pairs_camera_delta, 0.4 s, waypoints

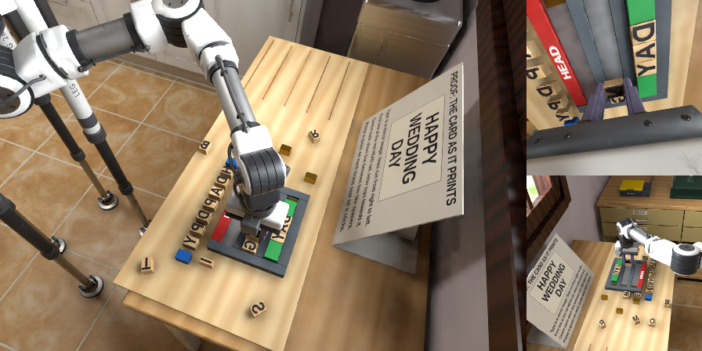R -19 119 706, -7 56 83, 94 32 -13, 29. Base. Camera 710, 7 -56 -82

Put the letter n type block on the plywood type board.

position x=-44 y=+14 z=-34 grip=-10 | base forward=+0 left=+0 turn_left=+0.0
